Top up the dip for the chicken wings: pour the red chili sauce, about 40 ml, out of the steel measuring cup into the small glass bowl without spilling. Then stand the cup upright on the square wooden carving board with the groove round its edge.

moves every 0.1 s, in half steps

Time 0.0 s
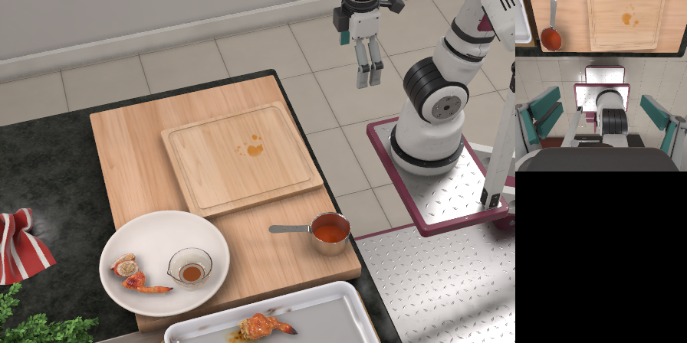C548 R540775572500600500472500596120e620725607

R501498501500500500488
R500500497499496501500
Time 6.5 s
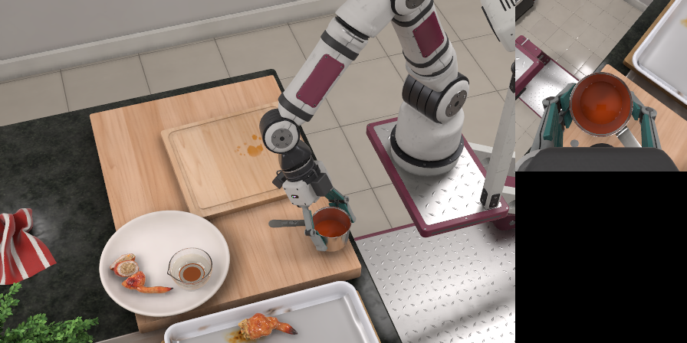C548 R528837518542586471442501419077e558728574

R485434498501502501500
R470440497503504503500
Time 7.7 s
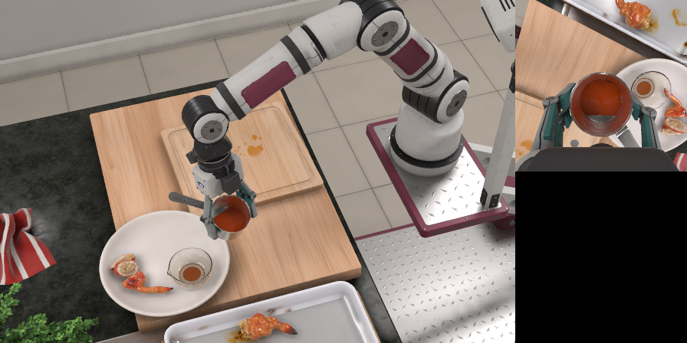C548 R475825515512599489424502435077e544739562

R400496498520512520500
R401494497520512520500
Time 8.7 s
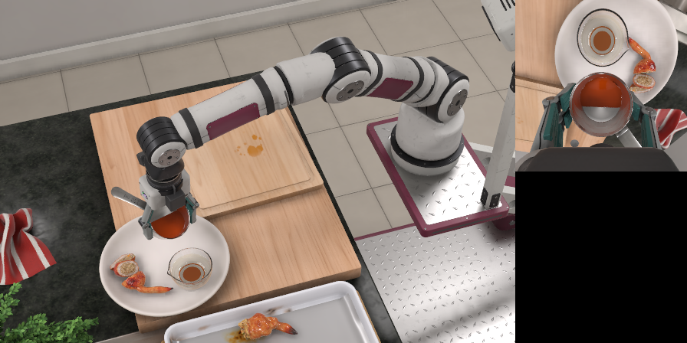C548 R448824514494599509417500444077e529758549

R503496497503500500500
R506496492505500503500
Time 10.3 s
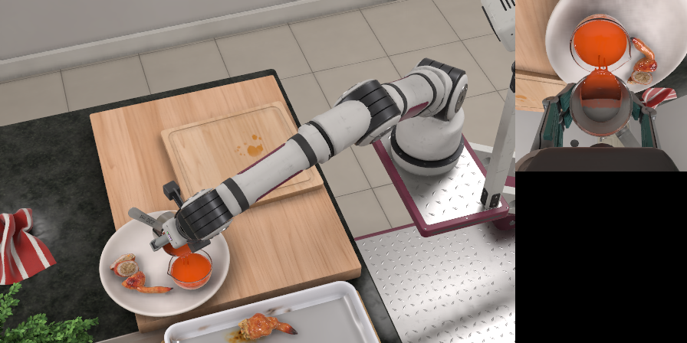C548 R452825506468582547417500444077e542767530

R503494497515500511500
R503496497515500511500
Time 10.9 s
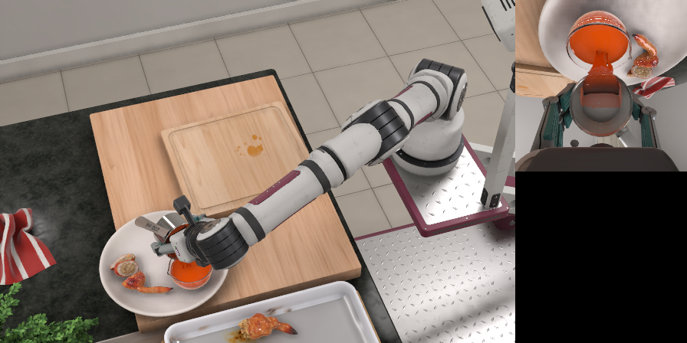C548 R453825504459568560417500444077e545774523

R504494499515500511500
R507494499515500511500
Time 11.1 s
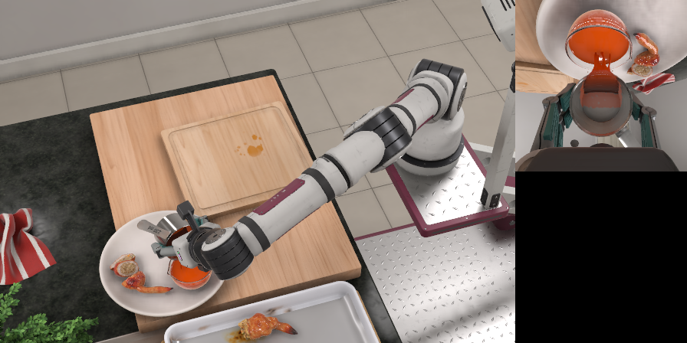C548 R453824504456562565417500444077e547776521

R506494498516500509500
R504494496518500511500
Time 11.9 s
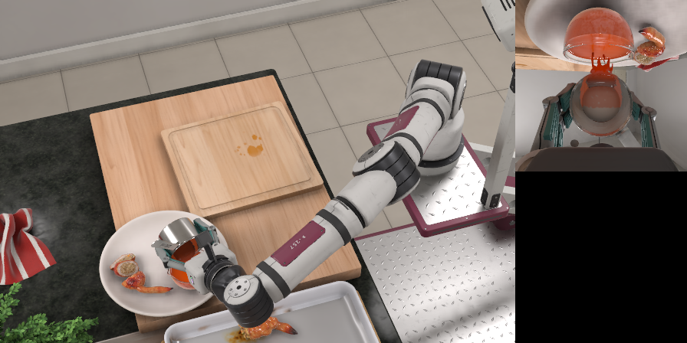C548 R455824501447533578417500444077e551790513

R507494496519500512500
R506494498516500512500
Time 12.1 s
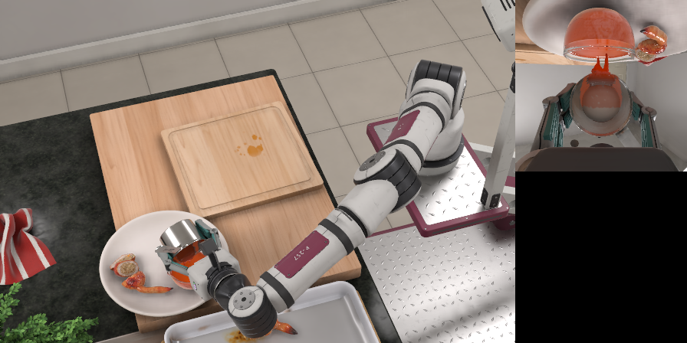C548 R456824500445522580417500444077e552794512

R504496499511500509500
R503494500507500505500
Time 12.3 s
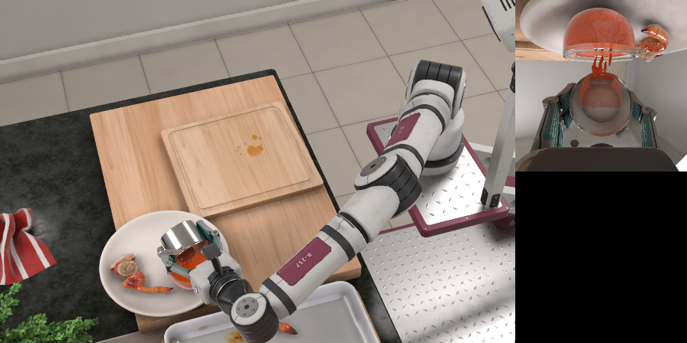C548 R456823499445519581417499444077e552796511

hold
R501496501
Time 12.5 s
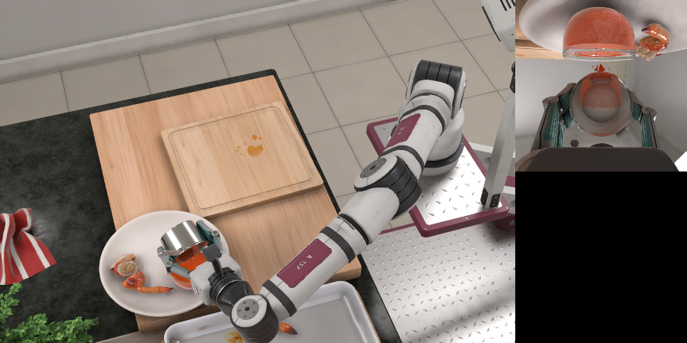C548 R456823499444517581417500444077e552797511

hold
hold
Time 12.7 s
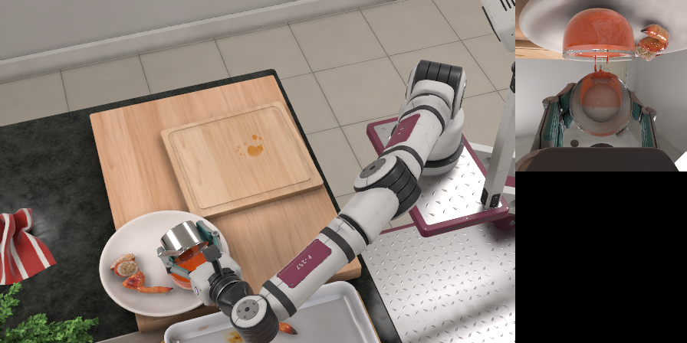C548 R456823499444517581417500444077e552797511

hold
hold
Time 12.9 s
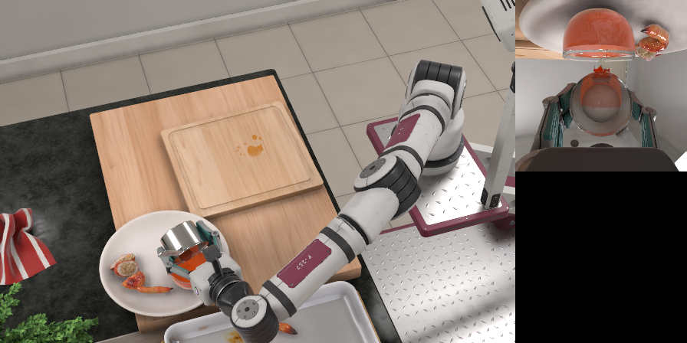C548 R456823499444517581417500444077e552797511

hold
hold
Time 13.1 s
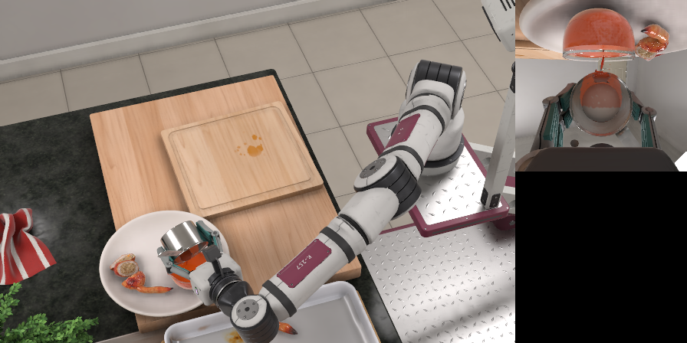C548 R456823499444517581417500444077e552797511

hold
R501494504
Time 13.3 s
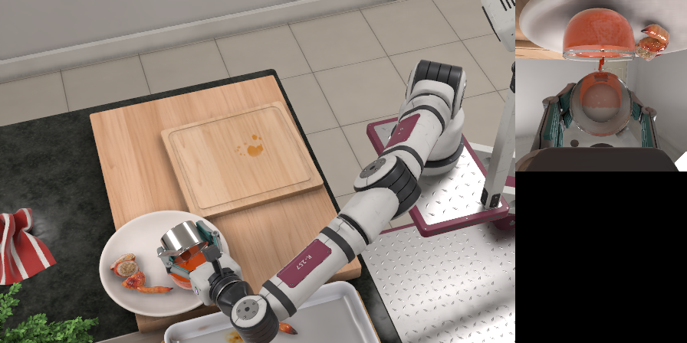C548 R456823499444517581417500444077e552797511

hold
hold
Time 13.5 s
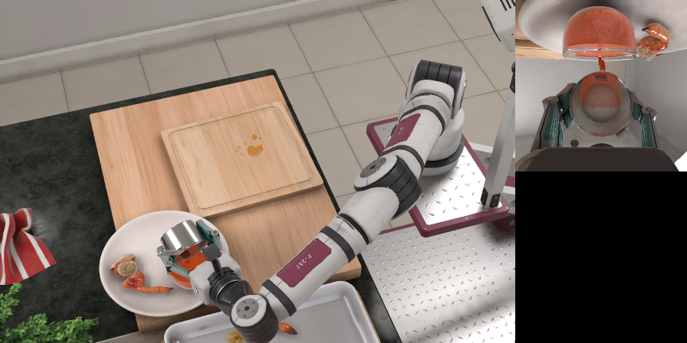C548 R456823499444517581417500444077e552797511

R503496503
hold
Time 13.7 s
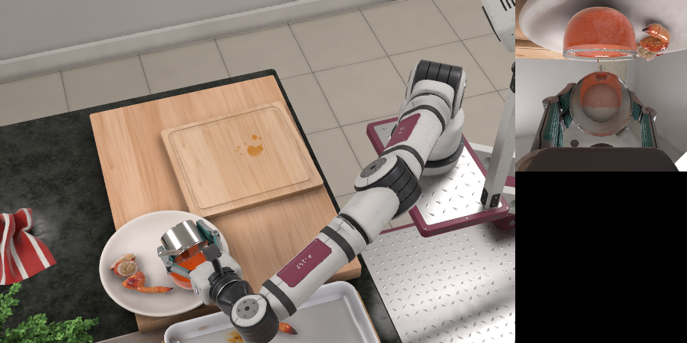C548 R456823500444517581417500444077e552797511

hold
hold
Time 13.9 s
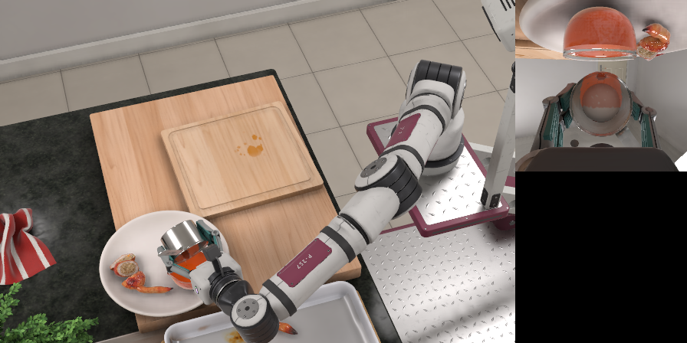C548 R456823500444517581417500444077e552797511

hold
hold
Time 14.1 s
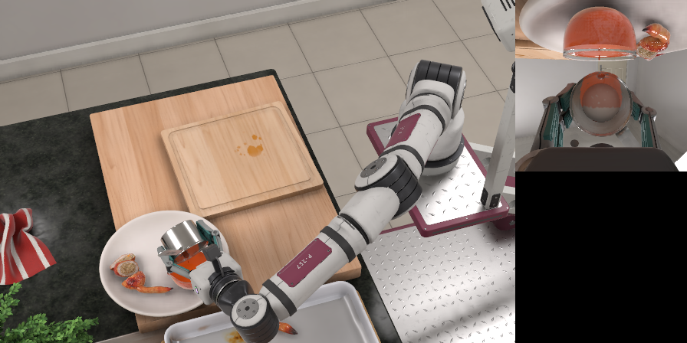C548 R456823500444517581417500444077e552797511

hold
hold
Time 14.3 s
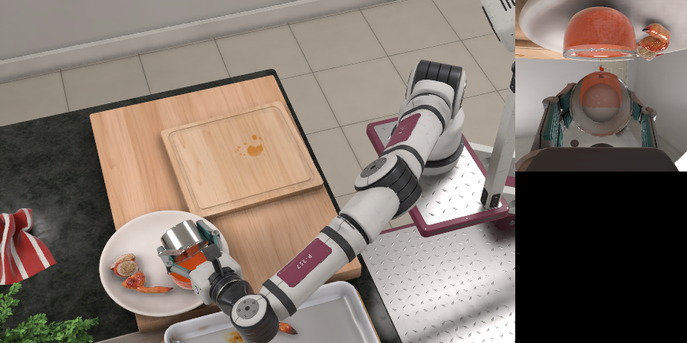C548 R456823499444517581417500444077e552797511

R501496504495500497500
R500496506489500494500
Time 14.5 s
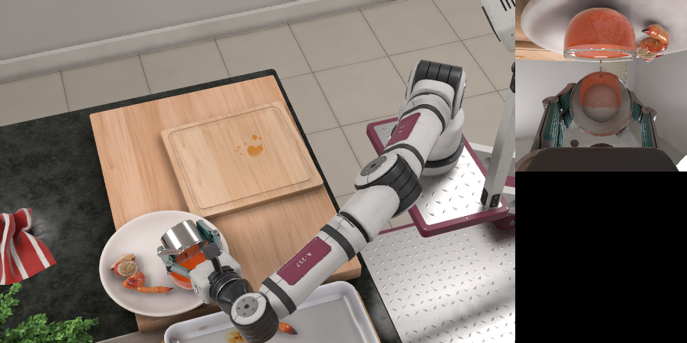C548 R456823500445519581417500444077e552796511

R497496511481500488500
R492498515471500480500e491452516
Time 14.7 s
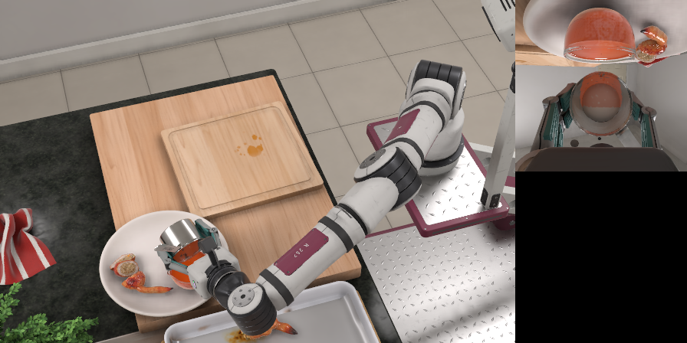C548 R456824500446526580417500444077e552792512

R490498519463500474500
R490500519458500471500
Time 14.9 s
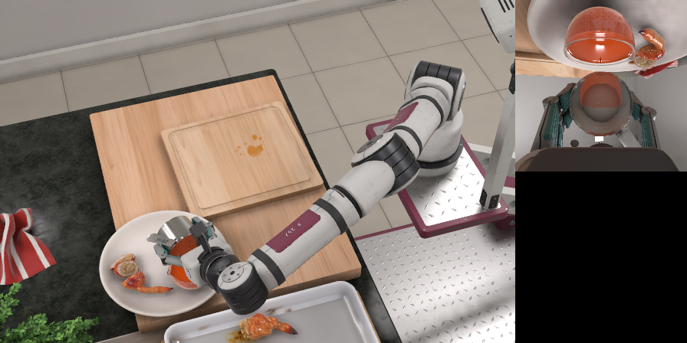C548 R454824503450546574417500444077e550786515

R492496518455500470500
R491496516455500470500
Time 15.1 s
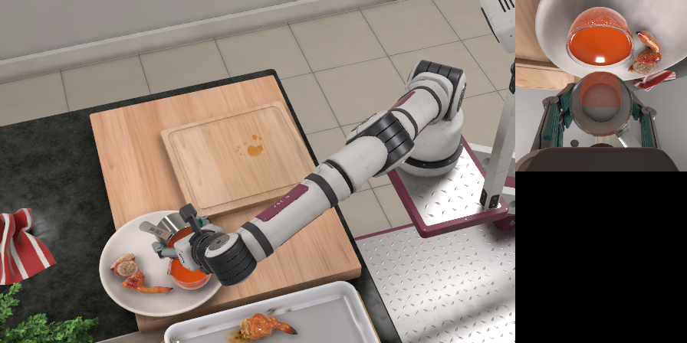C548 R453824504455559567417500444077e548777520

R495496518458500471500
R499496525458500471500
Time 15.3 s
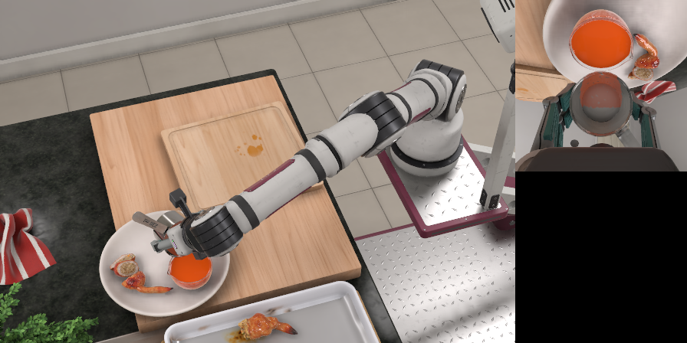C548 R452824506465577553417501444077e544771526

R510494539458500473500
R525492555458500473500
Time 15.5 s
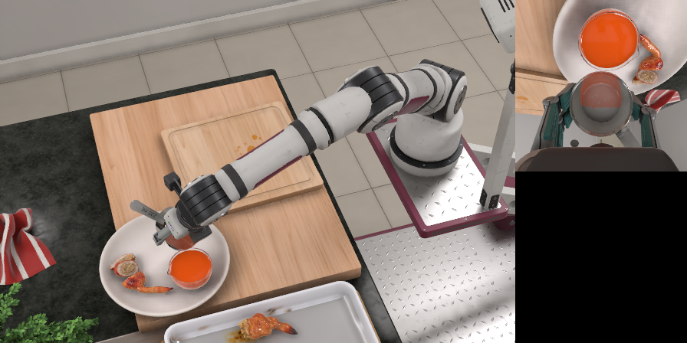C548 R454824511473588540417500444077e543762533

R538490570460500474500
R545492583463500474500e516412590
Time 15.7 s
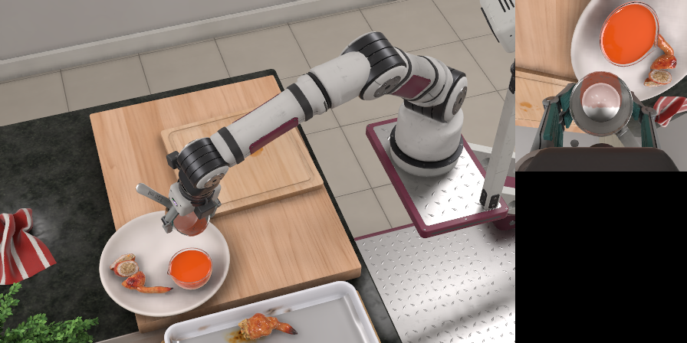C548 R457824517480593530417500444077e544751543

R550494589463500474500e517424592
R553494595462502472500
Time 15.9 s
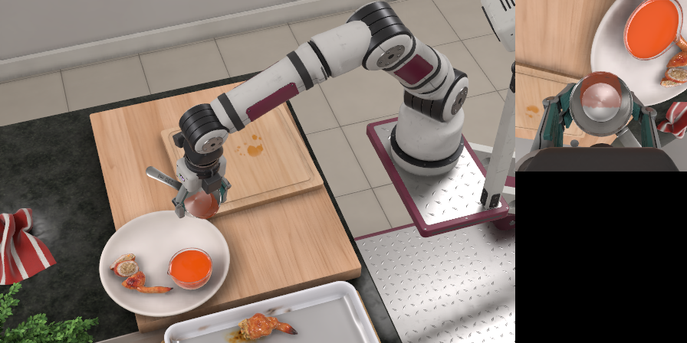C548 R464824529491599513417500444077e546743553

R553496592462502472500
R553496592462500472500
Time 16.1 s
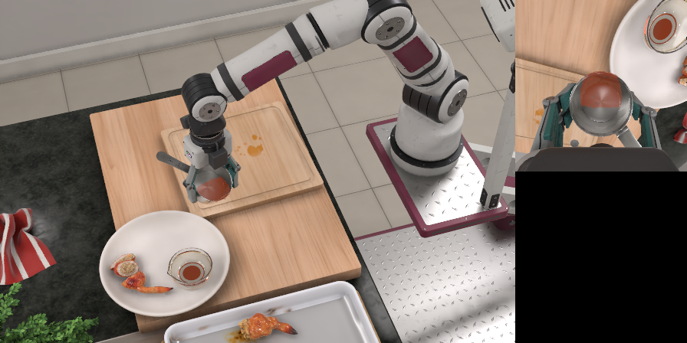C548 R469824538501600498417500444077e548736564

R551496591463500474500
R550498587463500474500
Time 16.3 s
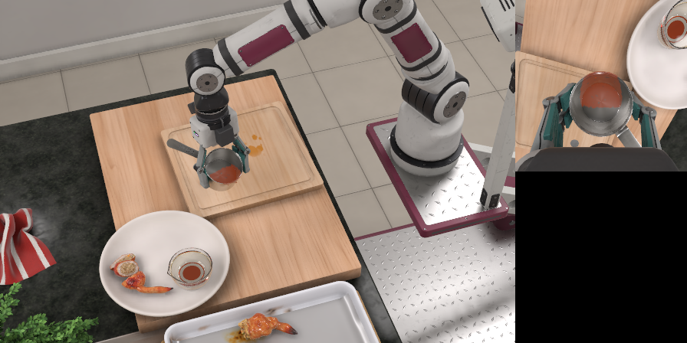C548 R473824546508599488417500444077e548733574

R547504586463500474500
R543510582465498475500
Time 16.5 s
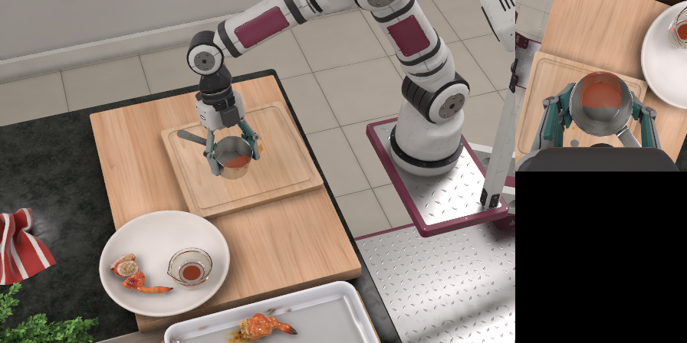C548 R480825557520594471417500444077e548731581

R535520573470500478500
R527530554480500483500
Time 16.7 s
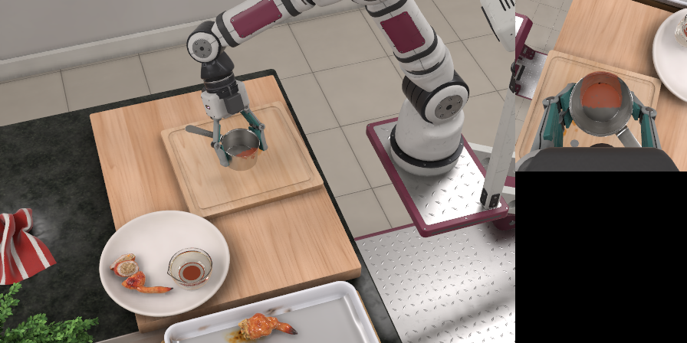C548 R483828564526588461417500444077e545731586

R518540532488498489500
R510544515e472514496
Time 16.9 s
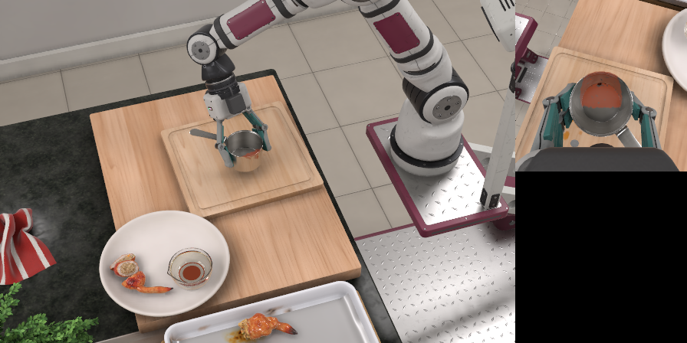C548 R485832567529586458418500443077e541733588

R505536506
R503526500
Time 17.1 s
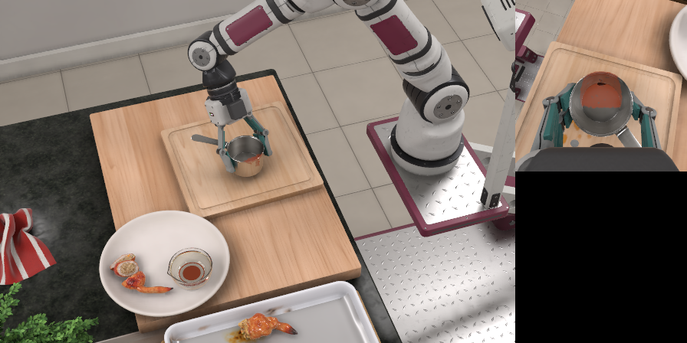C548 R485837567530586458418501443077e539734586

R501516501
R501506501
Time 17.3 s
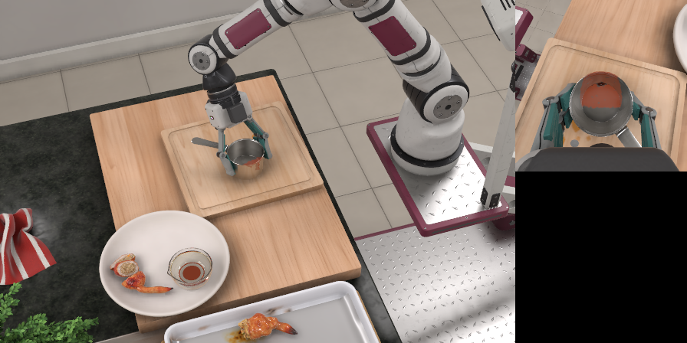C548 R485839567529586458418501443077e538735586

hold
hold
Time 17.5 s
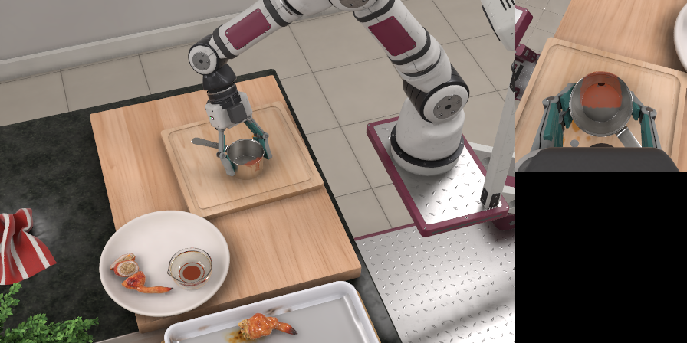C548 R485839567529586458418501443077e538735586

hold
hold
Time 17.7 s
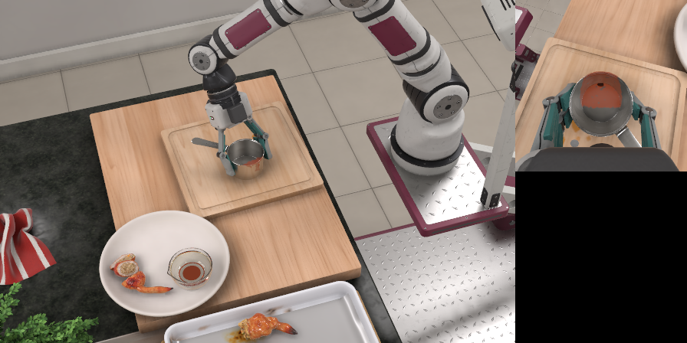C548 R485839567529586458418501443077e538735586

R501498499
hold
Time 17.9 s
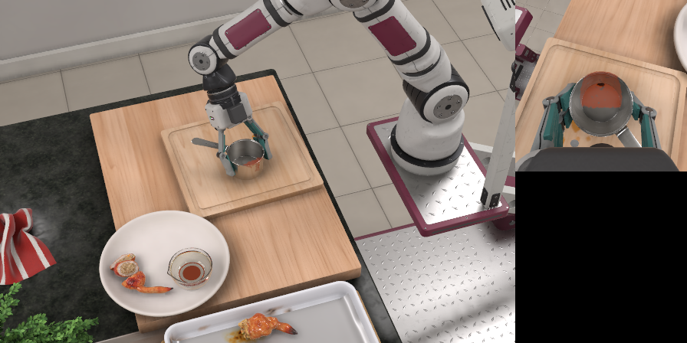C548 R485839567530586458418501443077e538735586

R501498499
hold
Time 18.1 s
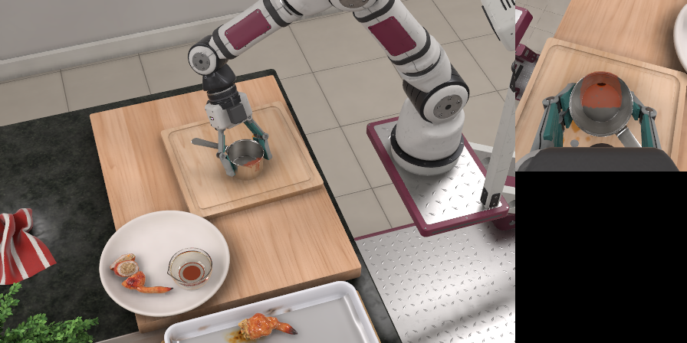C548 R485839567530586458418501443077e538735586

hold
hold
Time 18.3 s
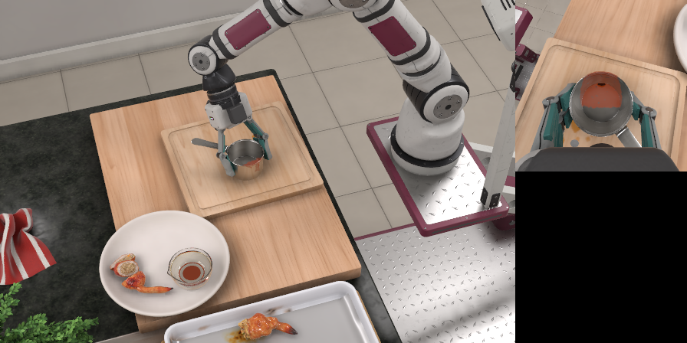C548 R485839567530586458418501443077e538735586

R501498499500502500531
hold
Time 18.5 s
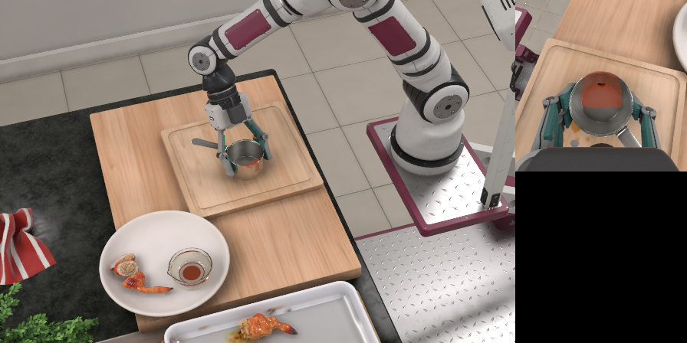C548 R485839567529586458417501444080e538735586

R503498500500500500500
hold
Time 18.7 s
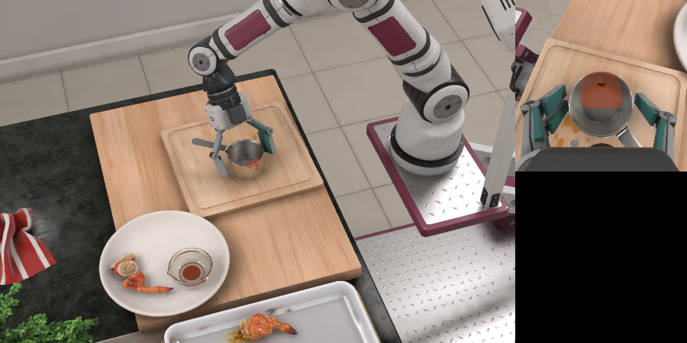C548 R485839567530586458417501444108e538735586

hold
hold
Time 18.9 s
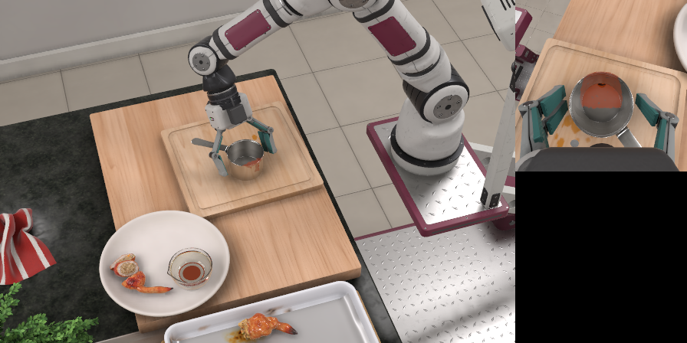C548 R485839567530586458417501444108e538735586

hold
hold
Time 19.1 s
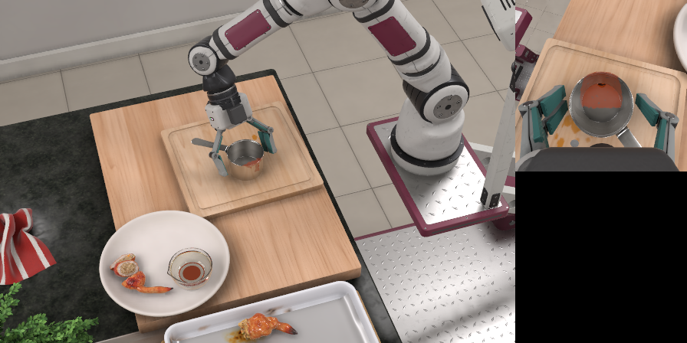C548 R485839567530586458417501444108e538735586

R501494501
R501488504
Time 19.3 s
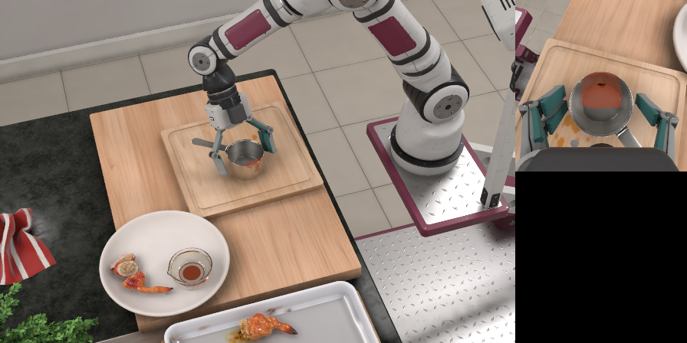C548 R485839567530586458417501444108e538735586

R500478506
R497464511
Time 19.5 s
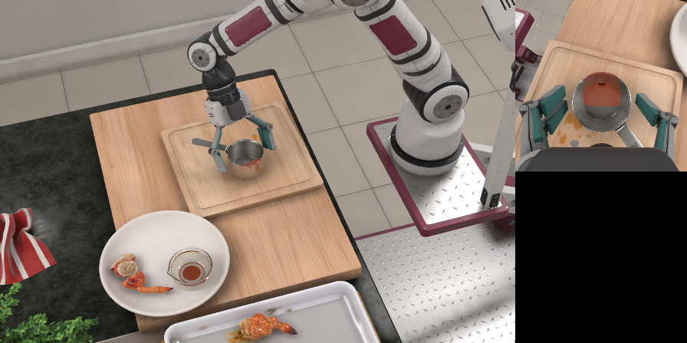C548 R485836568529586458417501444108e539734587

R495448515
R492432515
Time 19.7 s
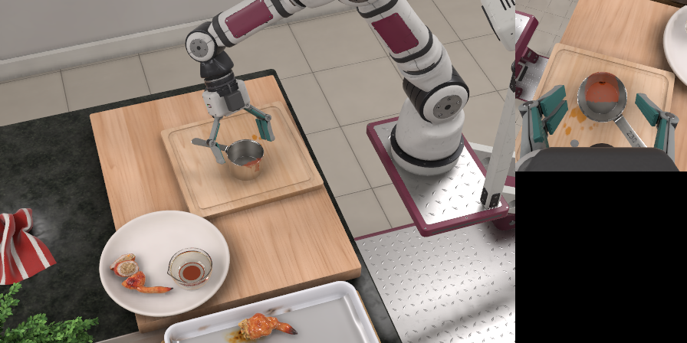C548 R484830569529586458417501444108e540733588

R491422514
R491424514
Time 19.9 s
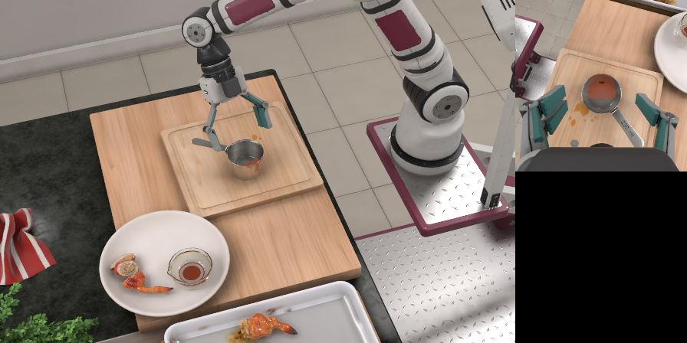C548 R482821571529586458417501444108e543732589

R494434511
R498454507
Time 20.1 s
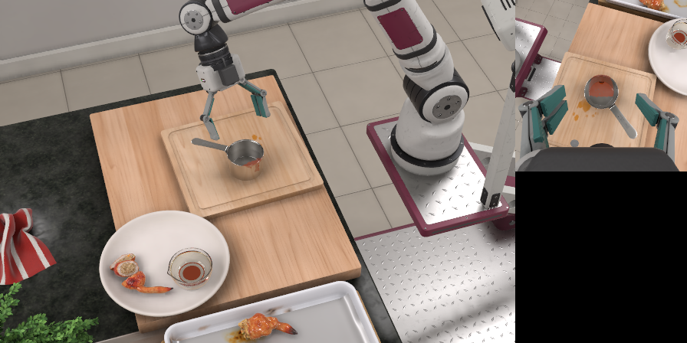C548 R482815572529586458417501444108e545731590

R500470503
R503486500
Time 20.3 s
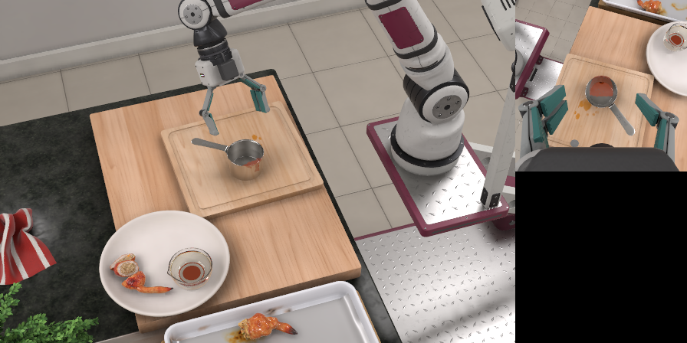C548 R481813572529586458417501444108e546730591

R503494500
hold
